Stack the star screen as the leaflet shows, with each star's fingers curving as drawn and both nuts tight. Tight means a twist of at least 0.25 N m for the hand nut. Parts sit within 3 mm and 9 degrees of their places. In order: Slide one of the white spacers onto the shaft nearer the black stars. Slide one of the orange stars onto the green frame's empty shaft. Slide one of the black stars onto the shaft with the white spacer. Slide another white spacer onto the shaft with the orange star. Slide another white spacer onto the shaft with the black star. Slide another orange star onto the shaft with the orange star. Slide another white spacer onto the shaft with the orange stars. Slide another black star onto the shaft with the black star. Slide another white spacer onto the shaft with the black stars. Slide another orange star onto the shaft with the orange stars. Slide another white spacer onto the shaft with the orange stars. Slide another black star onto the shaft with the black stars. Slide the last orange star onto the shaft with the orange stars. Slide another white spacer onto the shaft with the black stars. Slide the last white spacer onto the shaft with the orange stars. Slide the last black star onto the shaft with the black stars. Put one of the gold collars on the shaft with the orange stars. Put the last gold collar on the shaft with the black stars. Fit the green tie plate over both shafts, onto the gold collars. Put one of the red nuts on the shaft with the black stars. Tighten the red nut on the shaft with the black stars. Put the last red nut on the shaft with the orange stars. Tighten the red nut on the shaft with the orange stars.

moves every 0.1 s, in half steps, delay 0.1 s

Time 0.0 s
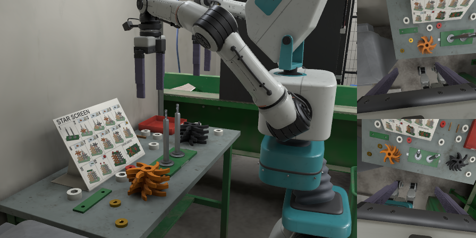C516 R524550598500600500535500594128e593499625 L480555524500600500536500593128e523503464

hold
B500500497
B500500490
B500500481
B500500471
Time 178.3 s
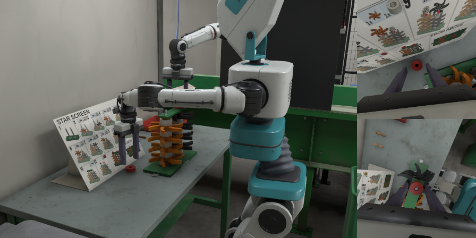C516 R500594636500600500599500483058e557510682 L450644597500600500558500581065e479559530

R500502500500394500500
R500500500500394500500
R500500500501394498500e489526513
R500500500500394500500
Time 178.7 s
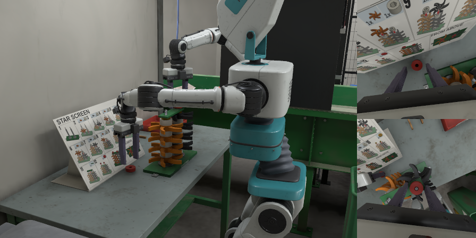C516 R500594636500600500580500560058e555517687 L450644597500600500558500581065e479559530

R500500500500394500500e491524512
R499500502502394501500
R498500499500394500500
R500500500500394500500e491522507
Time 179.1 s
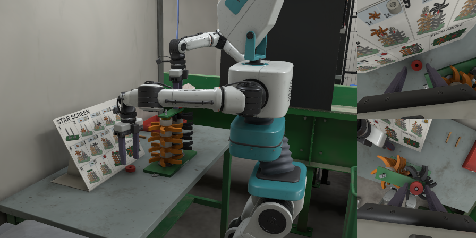C516 R500594636500600500511500599058e553522689 L450644597500600500558500581065e479560530

R500500500500394500500
R501500498500394500500e492520505
R500500500500394500500
R500500500500394500500
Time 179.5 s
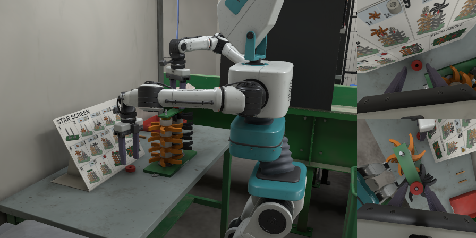C516 R500594636500600500435500576058e551527691 L450644597500600500558500581065e479560530

R500502500500394500500e492518504
R500502500500394500500
R500500500502392501500
R499500502500392500500e495516502
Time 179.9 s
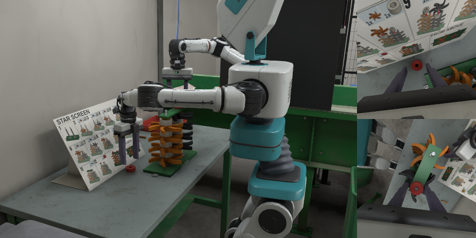C516 R500594636500600500400500504058e549532692 L450644597500600500558500581065e479559530

R500500500500394500500
R500500500500394500500
R500500500500394500500e495514502
R500500500500394500500
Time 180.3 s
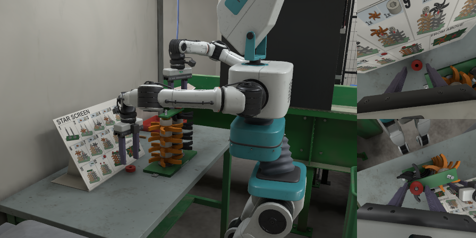C516 R500594636500600500429500430058e547537693 L450644597500600500558500581065e479560530

R500500500500394500500
R501500498500394500500e495518502
R500500500500402500500
R500500500500438500500
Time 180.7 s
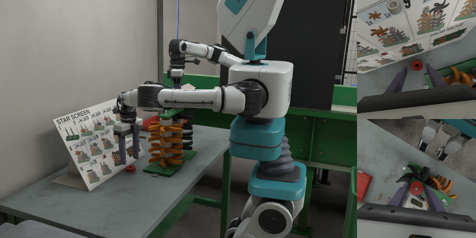C516 R500594636500600500503500400058e546540693 L450644597500600500558500581065e479559530

hold
hold
hold
R500502500500500500460
R500500500500500500460
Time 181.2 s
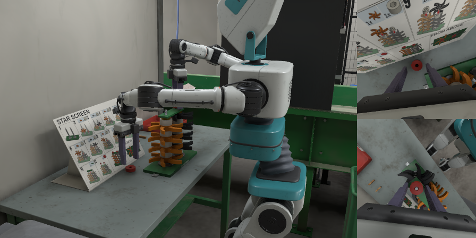C516 R500594636500600500530500405058e546542693 L450644597500600500558500581065e479559530

R500500500500500500460
hold
hold
R500500500500500500460
R500500500500500500490
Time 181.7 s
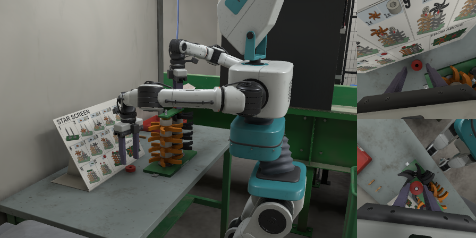C516 R500594636500600500530500405042e546542693 L450644597500600500558500581065e479559530

R500500500500500500490
R500500500500524500490e504492501 L500512500
R500500500500566500500 L502534501
R500500500500592500500e506484500 L502544501
R500500500500600500500 L501538503
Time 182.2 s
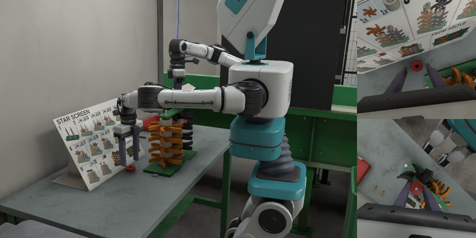C516 R500594636500600500507500400042e546540693 L450647597500600500558500581065e479561530

R500500500500602500500 L499526502
R500500500500602500500e507482498 L500518500
R500500500500600500500 L500510500
R500500500500600500500
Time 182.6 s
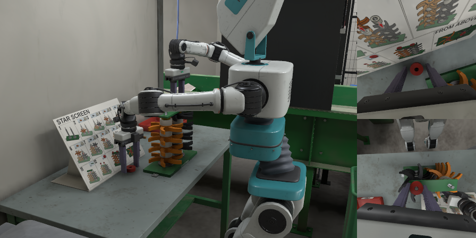C516 R500594636500600500435500424042e547537693 L450654597500600500558500581065e479565531

R500500500500602500500e507482498 L500502500
R501500498500602500500
R500500500500602500500e508478496
R500500500500602500500
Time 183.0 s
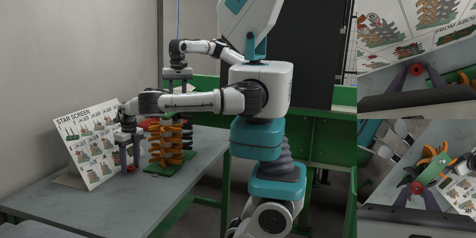C516 R500594636500600500400500492042e549533693 L450654597500600500558500581065e479565531

R498500499502600501500
R498500499502600501500e507476492
R498500499500602500500
R498500499500602500500
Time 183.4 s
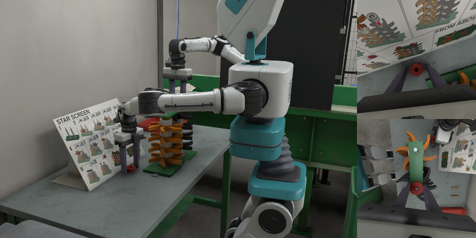C516 R500594636500600500423500564042e550528691 L450654597500600500558500581065e479565531

R498500499502602501500e509476493
R498500499502602501500
R498500499502602501500e508476490
R498500499502602501500
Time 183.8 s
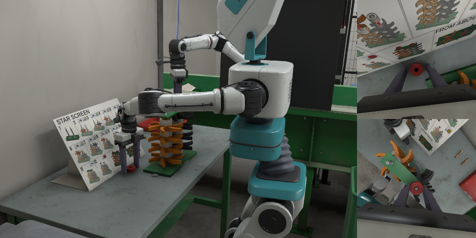C516 R500594636501600500490500600042e552524690 L450654597500600500558500581065e479565531

R498500499502602501500e509472486
R498500499502602501500
R500500500502604501500e511470483
R500500500502604501500 L500500500
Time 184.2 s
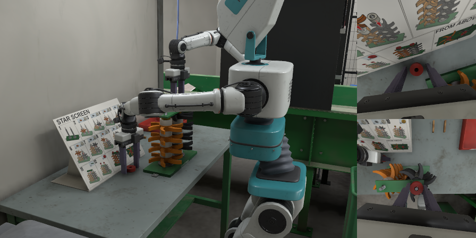C516 R500594636500600500563500578042e554519688 L450654597500600500558500581065e479565531

R500500500502592501500
R500500500500572500500e505480485
R500500500500560500500
R500500500500560500500
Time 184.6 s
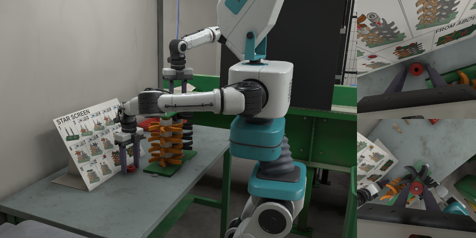C516 R500594636500600500597500523042e556513684 L450654597500600500558500581065e479565531

R499500502500550500500
hold
R500500500500510500500
hold
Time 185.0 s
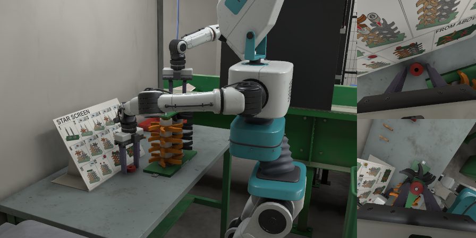C516 R500594636500600500600500494043e556512683 L450654597500600500558500581065e479565531

hold
R500500500500504500514 L500500500500500500460
L500500500500500500460
L500500500500500500460
L500500500500500500460
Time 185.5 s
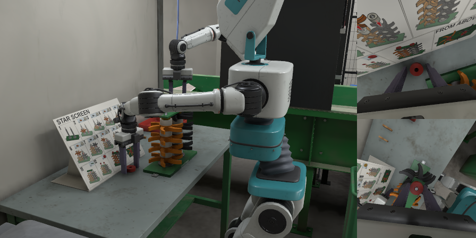C516 R500594636500600500600500493043e556511683 L450654597500600500558500581064e479565531

L500500500500500500460
L500500500500500500490
R499484502500498500500 L499486502500498500490
R502454505502496501500e513484494 L497460503500494500490
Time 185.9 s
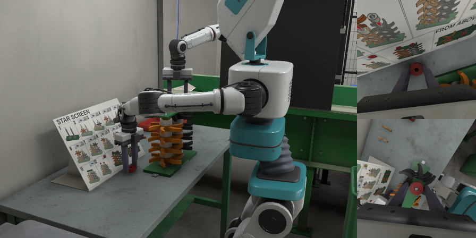C516 R500594636500600500600500491057e556511683 L450654597500600500558500581041e479565531

R516434521504490499500e530476500 L495432507500484500500
R537428543509480499500 L498414512500474500500
R553436566511474500500 L503406516498468499500
R559448579511474500500 L510404519499466497500e505448510
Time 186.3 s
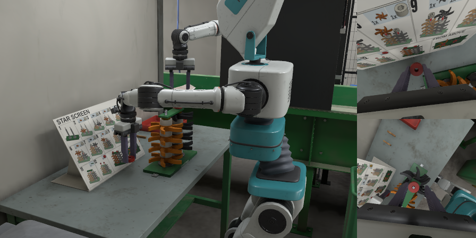C516 R504582641500600504600500500057e563507684 L449641599500600500548500588041e479559531

R564458583513474500500 L515406518500466500500
R565466583513472500500e579510546 L519408518500466500500
R567474586513472500500e583520547 L525410520500466500500
R568482589513474500500e583534547 L530412522500468500500
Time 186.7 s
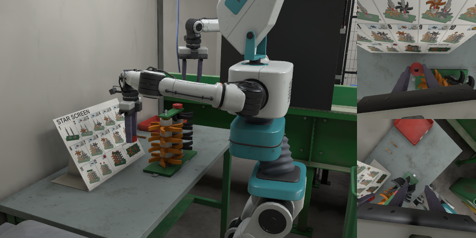C516 R517572659497599512598501521057e580509695 L453620603500600500523500597041e480548533

R568490589512474502500e585548548 L537414520499468497500
R568496589512474502500e585560548 L544416518501466498500
R562508580512476502500e575566540 L553424517500466500500
R551520565510480502500e558568534 L563432514500466500500
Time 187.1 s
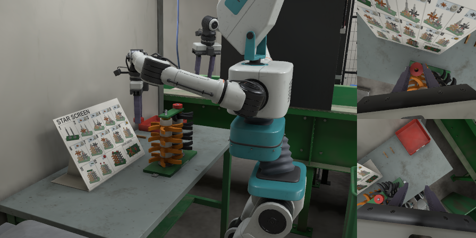C516 R532569678491598519592501540057e600519706 L461600607500600500497500600041e483537535

R531520543508486501500e534554523 L572442511501466498500
R512512519 L581454506501468498500
L580472502499470497500
L572488496499474497500
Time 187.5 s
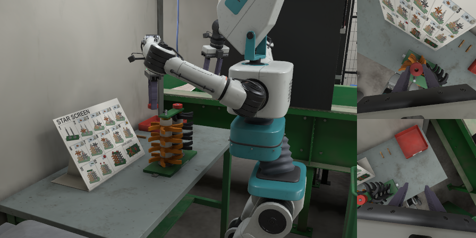C516 R539572688486597522587500550057e609531711 L477587610499600500472500596041e486529535

L550496497501482498500
L522498499500492500500
hold
R500500500
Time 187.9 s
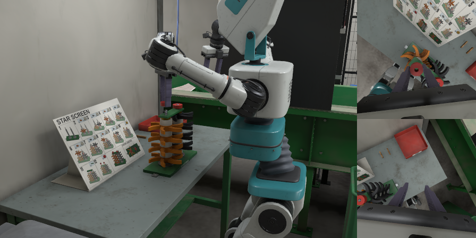C516 R539572688487596523587500550057e608530711 L488586609500600500459500591041e488526534

hold
L500506500e501498498
L500514500e499500497
L500518500e497504497
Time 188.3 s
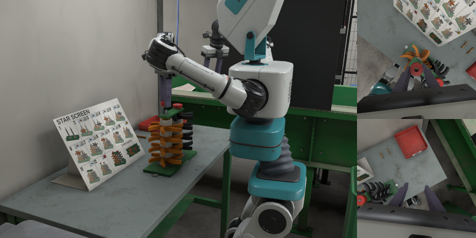C516 R539572688487596523587500550057e608530711 L488586609500600500459500591041e488525535

L500516500e497506497
L500514500e498506499
L500514500
L498516499
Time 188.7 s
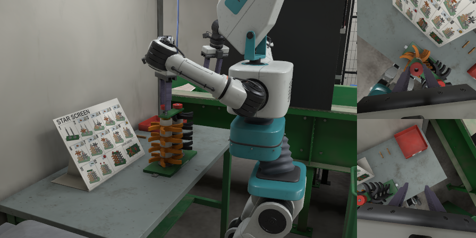C516 R539572688487597523587500550057e608530711 L488590609500600500459500591041e487526534

L498516499
L498514499500524500500
L497508501500566500500
L497504501500596500500e492518504
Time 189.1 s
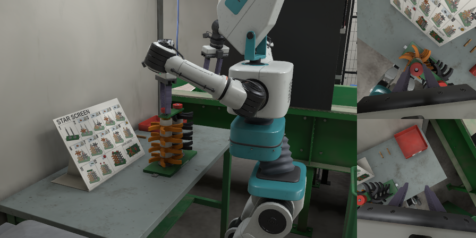C516 R540572688487596523587500550057e608530711 L488593609500600500466500594041e486528534

L497504501500606500500
L497506501500606500500
L497504501500606500500e493520502
L499504502500606500500
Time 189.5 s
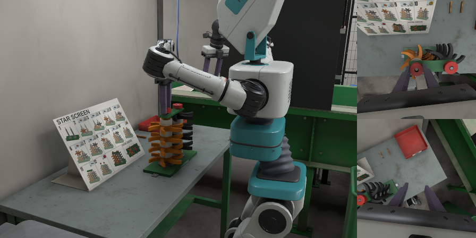C516 R540572688487596523587500550057e608530711 L488593610500600500540500592041e484533535

L500506500500606500500
L500506500500608500500e494518500
L500506500500608500500
L500506500500606500500
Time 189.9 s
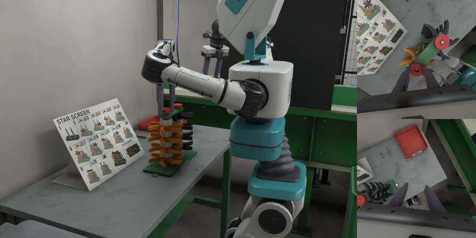C516 R540572688487596523587500550057e608530711 L488593610500600500594500534041e483537536

L500506500500606500500e496516501
L500506500500608500500
L498506499500608500500
L498506499500606500500
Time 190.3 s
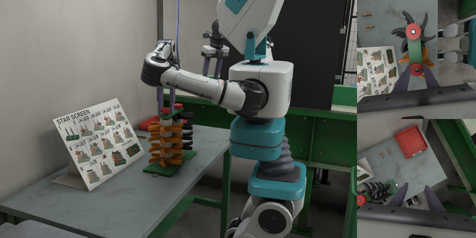C516 R540572688487596523587500550057e608530711 L488593610500600500589500455041e482540536

L498506499500606500500e497512501
L498506499500608500500e501494496
L498506499500608500500e501492496
L498506499500606500500
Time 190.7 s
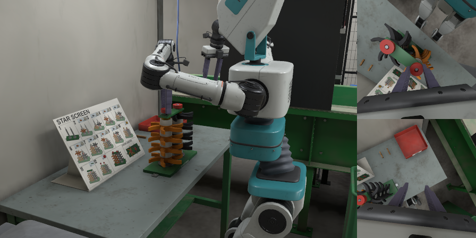C516 R540572688487596523587500550057e608530711 L488593610500600500529500404041e482542536

L498506499500606500500e497512501
L498504499500606500500e499504497
L498504499500606500500e501492496
L498504499500608500500
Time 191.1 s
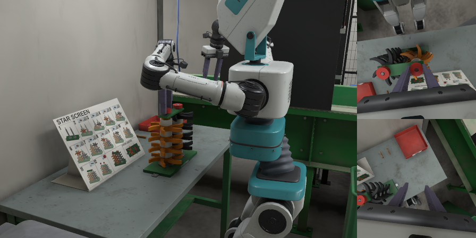C516 R540572688487596523587500550057e608530711 L488593609500600500451500413041e482542536

L498504499500608500500e497510501
L498504499500582500500
L498504499500538500500
L498504499500510500500
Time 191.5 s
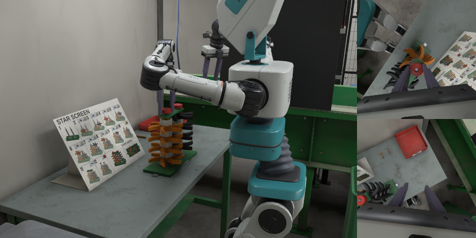C516 R540572688487596523587500550057e608530711 L488593609500600500405500469041e482543536

hold
hold
L498504499500502500517
hold
